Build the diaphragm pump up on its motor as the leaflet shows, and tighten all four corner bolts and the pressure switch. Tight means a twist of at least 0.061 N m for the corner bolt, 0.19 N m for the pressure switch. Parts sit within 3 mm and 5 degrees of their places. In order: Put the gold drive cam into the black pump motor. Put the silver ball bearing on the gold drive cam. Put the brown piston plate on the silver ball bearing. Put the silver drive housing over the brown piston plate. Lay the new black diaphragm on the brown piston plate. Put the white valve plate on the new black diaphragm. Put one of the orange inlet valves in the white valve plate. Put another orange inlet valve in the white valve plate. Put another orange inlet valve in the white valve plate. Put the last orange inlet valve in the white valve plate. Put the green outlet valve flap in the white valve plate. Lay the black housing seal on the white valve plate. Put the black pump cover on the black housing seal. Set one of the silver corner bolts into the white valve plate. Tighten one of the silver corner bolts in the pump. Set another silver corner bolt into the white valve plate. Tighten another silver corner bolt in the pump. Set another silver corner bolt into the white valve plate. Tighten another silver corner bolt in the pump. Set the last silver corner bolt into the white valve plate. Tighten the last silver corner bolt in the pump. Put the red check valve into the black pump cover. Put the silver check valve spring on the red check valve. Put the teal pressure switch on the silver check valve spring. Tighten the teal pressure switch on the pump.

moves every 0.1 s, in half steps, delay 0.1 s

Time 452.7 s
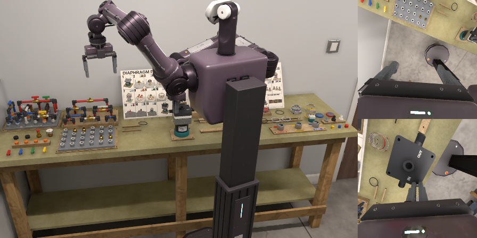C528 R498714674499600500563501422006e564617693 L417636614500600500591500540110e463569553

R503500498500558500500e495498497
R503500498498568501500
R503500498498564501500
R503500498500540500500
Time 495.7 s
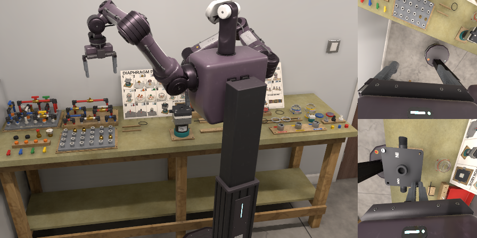C528 R514714697500600500491500600007e581610698 L417636614500600500591500540110e463569553

R503498498500618500500
R503498498500618500500e501520504
R503498498500616500500
R502498496498616501500
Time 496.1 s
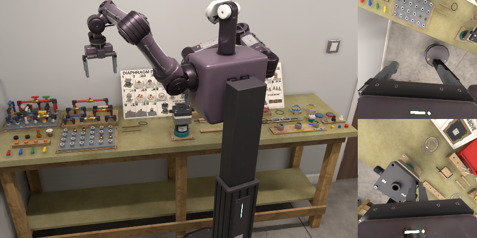C528 R514714697500600501572500569007e582615700 L417636614500600500591500540110e463569553

R502498496498618501500e504520505
R502498496500618500500e497500500
R502498496500616500500e497500500
R502498496500616500500e493498498
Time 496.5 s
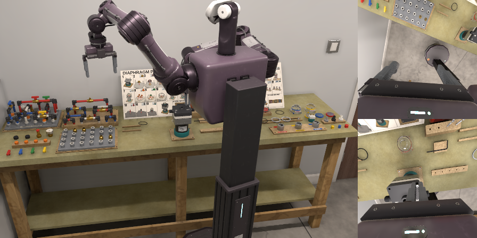C528 R514714697500600500599500486007e583617700 L417636614500600500591500540110e463569553

R502498496500616500500e497502500
R502498496498618501500e500500500
R502498496498618501500e497502500
R502498496500616500515e497500500
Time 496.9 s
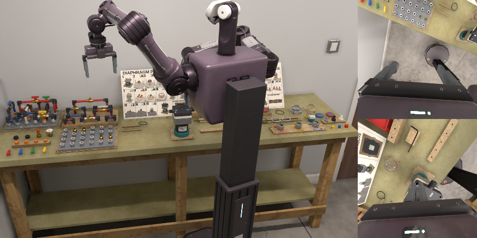C528 R515714697500600500551500414007e583617700 L417636614500600500591500540110e463569553

R500498497500616500508e494504499
R500498497500602500500e496494498
R500498497500522503500
R503500498500436500500
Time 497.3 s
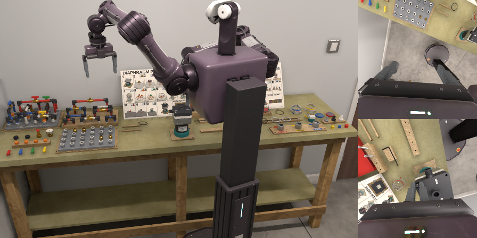C528 R514714696500600500479500402015e583616700 L417636614500600500591500540110e463569553

R504498499500398500500
R503498500500392500500
R503498500500392500500
R504498499500392500500
